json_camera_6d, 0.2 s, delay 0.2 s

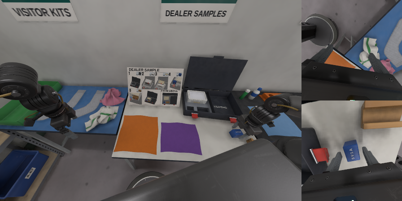R 558 202 653, 0 66 75, 4 75 -66, 64. L -381 128 507, 0 67 75, -45 -67 59, 110. Base. Head -17 48. Camera 665, 0 -67 -75
{"right": {"position": [0.558, 0.202, 0.653], "rotation": [0.999, -0.028, 0.024, 0.036, 0.746, -0.665], "gripper": 0.064}, "left": {"position": [-0.381, 0.128, 0.507], "rotation": [-0.892, 0.336, -0.302, -0.452, -0.666, 0.593], "gripper": 0.110}, "base": [0.000, 0.000, 0.000], "head": [-0.298, 0.841]}

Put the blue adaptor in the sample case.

{"right": {"position": [0.559, 0.206, 0.658], "rotation": [0.999, -0.028, 0.023, 0.036, 0.748, -0.663], "gripper": 0.064}, "left": {"position": [-0.381, 0.128, 0.507], "rotation": [-0.892, 0.337, -0.302, -0.452, -0.666, 0.593], "gripper": 0.110}, "base": [0.000, 0.000, 0.000], "head": [-0.296, 0.841]}
